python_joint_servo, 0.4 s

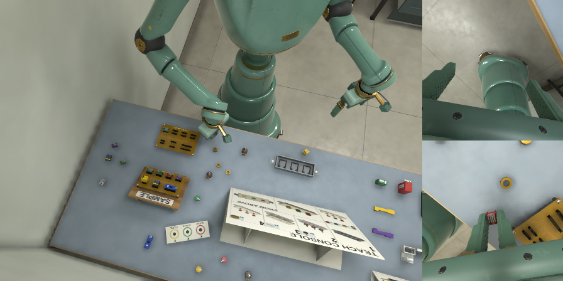R joints -14 34 -21 102 52 -90 30, 238 -304 864, 0 0 -100, 36 -93 0, 15. L joints 7 -2 -10 94 43 -126 54, 372 176 941, 0 0 -100, 0 -100 0, 110. Torso joints 550. Base. Camera 616 -485 1896, -32 15 -94, 41 91 0
right.servo_j([-0.237, 0.595, -0.365, 1.787, 0.914, -1.579, 0.529])
right.gripper.move(0.015)
left.servo_j([0.124, -0.035, -0.172, 1.646, 0.756, -2.193, 0.944])
left.gripper.move(0.110)
torso.move(0.550)
base.move(0.000, 0.000, 0.000)

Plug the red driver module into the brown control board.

right.servo_j([-0.338, 0.758, -0.313, 1.865, 1.005, -1.494, 0.295])
right.gripper.move(0.007)
left.servo_j([0.124, -0.034, -0.172, 1.645, 0.756, -2.190, 0.943])
